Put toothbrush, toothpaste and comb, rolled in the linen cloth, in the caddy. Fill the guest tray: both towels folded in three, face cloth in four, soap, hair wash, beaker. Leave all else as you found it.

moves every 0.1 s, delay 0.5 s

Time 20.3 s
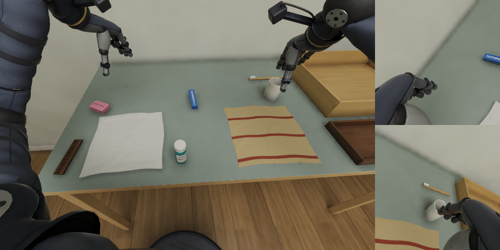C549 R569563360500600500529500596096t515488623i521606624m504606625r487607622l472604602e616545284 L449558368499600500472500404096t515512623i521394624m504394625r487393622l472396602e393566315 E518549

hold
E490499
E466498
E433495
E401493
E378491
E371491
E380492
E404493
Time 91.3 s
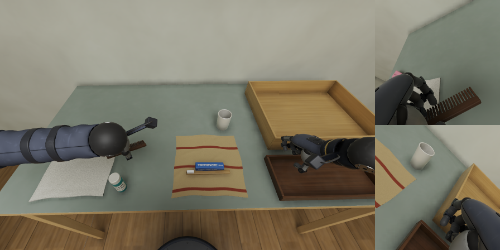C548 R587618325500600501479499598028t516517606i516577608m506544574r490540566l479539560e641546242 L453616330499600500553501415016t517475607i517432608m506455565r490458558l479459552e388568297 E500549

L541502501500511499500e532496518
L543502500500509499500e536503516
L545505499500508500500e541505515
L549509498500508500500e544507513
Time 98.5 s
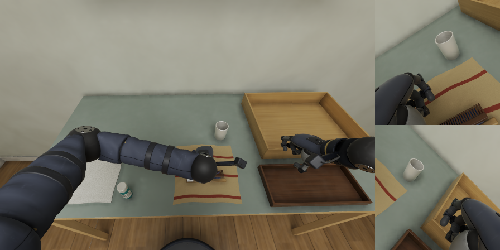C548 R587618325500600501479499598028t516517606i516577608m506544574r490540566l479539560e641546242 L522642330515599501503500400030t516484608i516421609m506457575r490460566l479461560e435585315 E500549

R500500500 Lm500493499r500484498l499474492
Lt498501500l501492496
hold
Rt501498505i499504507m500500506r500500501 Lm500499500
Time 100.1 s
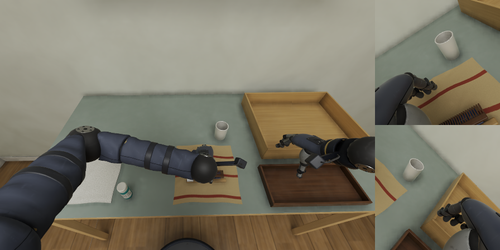C548 R587618325500600501479499598096t516489623i521603625m504604625r487601622l472599605e641546242 L522642330515599501503500400096t515512623i521395624m504394625r487394621l472396602e435585314 E500549

R467515490499499500500t500509502i500497501m500498500r500493500l499499501 L476500483500504504500t500493500i500508500m500509500r500508500l500505503
R461519488t500506500i500494500m500495500l500497501 L472501479500505504500t500494500i500505500m500511500r500505500l500506503e479495497
R458521487500498500500t500509500i500489500m500488500r500493500l500495502 L469502477500505505500t500492500i500507500m500508500r500508500l500506503e478494497
R459522487t500509499i500490499m500488500r500489500l500493503 L471503478500505505500i500507500m500506500r500506500l500506503
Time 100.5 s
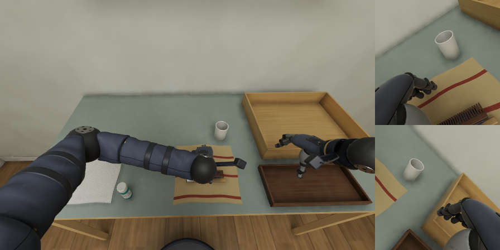C548 R585619325500600501479499598096t515489623i521603625m504604625r487605622l473600605e641547244 L521642329515599501503500400096t515510624i521396625m504394625r487395621l472397603e433585314 E500549

R463522489500499500500t500510499i500490499m500488500r500489500l500493502 L475504480500506505500t500494501i500504500m499500500r500507500l500505502
R470523490t500511500i500488500m500488500r500489500l500494501 L480505484500506506500t500497500i500502500m500503500r500503500l500501500
R477523490500499500500i500488500m500488500r500489500l500492500 L484505487500505505500t500490500i500508500m500511500r500510500l500506501
R483523491i500495500m500495500r500495500l500496500 L489506489500504503500t500490500i500512500m500512500r500512500l500511500
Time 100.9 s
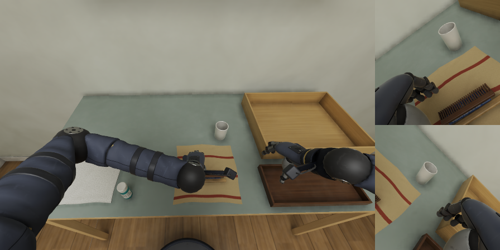C548 R571626320500600500478500598085t515499625i521597626m504600625r487598622l472596607e640559253 L510643321509600500497501400083t515502624i521403625m504405625r487403621l472403606e424584313 E500549

R486523492t500503500i500495500m500495500r500495500l500496500e492519508 L492507490t500490500i500511500m500512500r500512500l500510500
R488523493t500503500i500495500m500495500r500495500l500495500 L493510492500501501500t500490500i500510500m500505500r500505500l500506499
R490522493t500507500l500496500 L494513493500501500500t500491500i500505500m500505500r500505500e497503497
R491522493t500504500i500495500m500495500r500494500l500496500 L495515494500501500500t500497500i500505500m500505500r500505500l500504500
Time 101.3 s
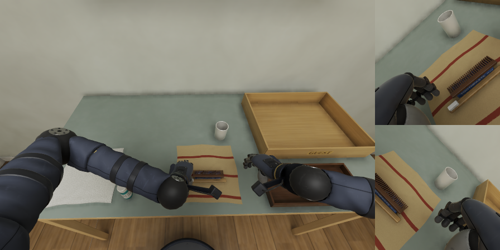C548 R556636315500600500477500597058t515511624i521582625m504584625r487584622l473586609e635574262 L500644313501600500489500401072t515496625i521409625m504409625r487410621l472410609e418583311 E500549

R493521494t500504500i500496500m500495500r500494500l500496500 L496515495500501500500t500497500i500505500m500505500r500505500
R495518495t500504500i500496500m500495500l500496500 L497515496500501500500t500496500i500505500m500505500r500505500
R497515496t500504500i500497500m500496500r500497500l500496500 L498513497500501500500t500495500i500505500m500505500r500504500l500504500
R499511498t500505500l500496500 L498510499t500498500i500502500m500501500l500504500
